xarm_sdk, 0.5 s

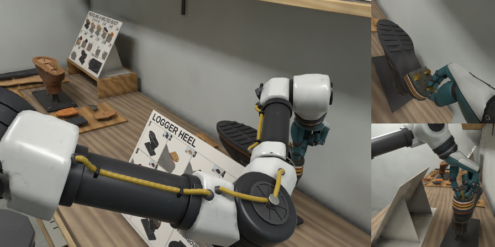R 471 -635 237, 0 0 -100, 92 -38 0, 9, tips 15 35 124, 24 59 125, 6 59 125, -10 40 60, -21 40 54. Base. Camera -270 -427 658, 89 9 -44, 12 -99 4
arm.set_servo_cartesian([471.3, -635.2, 236.7, -179.9, 0.2, 67.5])
arm.set_gripper_position(81)
arm.move_thumb(14.5, 34.8, 123.7)
arm.move_index(23.7, 59.0, 125.1)
arm.move_middle(6.0, 59.0, 124.7)
arm.move_ring(-9.6, 39.8, 59.5)
arm.move_little(-20.9, 39.7, 53.8)
base.move(0.0, 0.0, 0.0)

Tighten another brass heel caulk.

arm.set_servo_cartesian([472.1, -634.8, 236.9, -179.8, 0.3, 11.8])
arm.set_gripper_position(0)
arm.move_thumb(18.1, 53.3, 116.9)
arm.move_index(21.6, 48.6, 121.3)
arm.move_middle(6.2, 51.0, 121.7)
arm.move_ring(-10.5, 41.6, 56.0)
arm.move_little(-21.1, 41.2, 51.6)
